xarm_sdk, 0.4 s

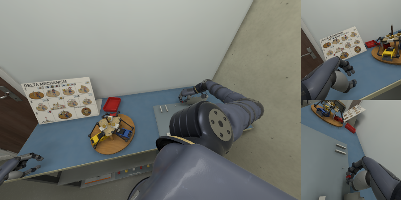R 199 -687 61, 8 3 -100, 94 32 8, 3, tips 16 37 124, 24 55 125, 6 54 125, -9 41 57, -21 40 52. L 612 144 101, -1 -47 -88, -68 65 -34, 16, tips 15 -31 124, 24 -62 125, 6 -63 125, -10 -40 66, -21 -39 59. Base. Head -55 46. Camera 96 -67 661, 40 -57 -72, -82 -57 0
right.set_servo_cartesian([198.9, -686.7, 60.7, 175.3, -0.3, 109.0])
right.set_gripper_position(23)
right.move_thumb(15.6, 36.7, 124.1)
right.move_index(24.0, 54.8, 125.0)
right.move_middle(5.8, 53.8, 125.2)
right.move_ring(-9.4, 40.6, 57.4)
right.move_little(-21.2, 40.0, 52.4)
left.set_servo_cartesian([611.5, 143.8, 101.0, -159.0, -18.9, -140.7])
left.set_gripper_position(143)
left.move_thumb(15.2, -31.4, 124.2)
left.move_index(23.7, -62.4, 125.2)
left.move_middle(6.0, -62.7, 125.5)
left.move_ring(-9.9, -40.3, 66.1)
left.move_little(-21.5, -39.1, 59.3)
base.move(0.0, 0.0, 0.0)
head.move(-55.5, 45.7)

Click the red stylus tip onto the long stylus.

right.set_servo_cartesian([224.6, -642.6, 142.7, 175.3, -0.4, 109.0])
right.set_gripper_position(0)
right.move_thumb(16.6, 49.7, 119.1)
right.move_index(22.0, 47.8, 122.0)
right.move_middle(5.4, 48.0, 122.3)
right.move_ring(-10.4, 41.6, 56.4)
right.move_little(-21.3, 41.4, 50.9)
left.set_servo_cartesian([611.4, 144.4, 100.9, -159.0, -18.9, -140.7])
left.set_gripper_position(148)
left.move_thumb(15.1, -30.9, 124.5)
left.move_index(23.7, -63.1, 124.9)
left.move_ring(-10.1, -40.4, 65.7)
left.move_little(-21.2, -39.2, 59.2)
base.move(0.1, 0.0, 0.0)
